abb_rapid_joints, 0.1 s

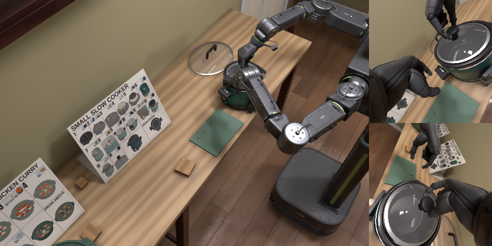R joints 99 -1 -91 71 90 -56 14, 528 186 210, 0 -1 -100, 49 87 0, 12, tips -4 22 105, 29 55 105, 5 37 58, -9 35 52, -18 34 46. L joints 83 79 -72 110 89 -64 7, 503 331 200, 0 -1 -100, -91 42 0, 22, tips 13 -15 105, 13 -63 105, 5 -36 62, -8 -34 55, -18 -33 50. Torso joints 732. Base. Camera 31 1332 1399, 36 -49 -80, -81 -59 0
T_ROB_R: MoveAbsJ [99.5,-1.4,-90.5,70.8,90.3,-56.5,14.0], vmax, fine, tool0;
T_ROB_R: g_MoveTo 11.7;
T_ROB_R: Set_thumb [-4.2,21.6,104.7];
T_ROB_R: Set_index [28.9,54.5,104.9];
T_ROB_R: Set_middle [5.3,37.4,58.2];
T_ROB_R: Set_ring [-8.8,35.4,51.9];
T_ROB_R: Set_little [-18.2,34.3,46.5];
T_ROB_L: MoveAbsJ [83.5,78.7,-72.3,110.0,88.5,-64.1,7.2], vmax, fine, tool0;
T_ROB_L: g_MoveTo 22.0;
T_ROB_L: Set_thumb [12.8,-15.1,104.5];
T_ROB_L: Set_index [12.6,-62.9,105.4];
T_ROB_L: Set_middle [5.4,-36.5,62.4];
T_ROB_L: Set_ring [-8.4,-34.3,55.2];
T_ROB_L: Set_little [-18.2,-33.0,50.3];
Set_torso [731.7];
Set_base [0.0,0.0,0.0];

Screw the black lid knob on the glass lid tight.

T_ROB_R: MoveAbsJ [99.5,-1.5,-90.5,70.7,90.3,-56.5,14.0], vmax, fine, tool0;
T_ROB_R: g_MoveTo 0.0;
T_ROB_R: Set_thumb [8.8,36.0,104.2];
T_ROB_R: Set_index [20.4,41.0,101.0];
T_ROB_R: Set_middle [5.2,37.4,57.4];
T_ROB_R: Set_ring [-8.8,35.4,52.0];
T_ROB_R: Set_little [-17.5,34.3,45.9];
T_ROB_L: MoveAbsJ [83.5,78.7,-72.3,109.9,88.6,-64.0,7.1], vmax, fine, tool0;
T_ROB_L: Set_thumb [12.1,-15.0,104.5];
T_ROB_L: Set_index [12.6,-63.2,105.4];
T_ROB_L: Set_middle [5.4,-36.5,62.6];
T_ROB_L: Set_little [-18.0,-33.0,50.4];
Set_base [0.0,-0.1,0.0];
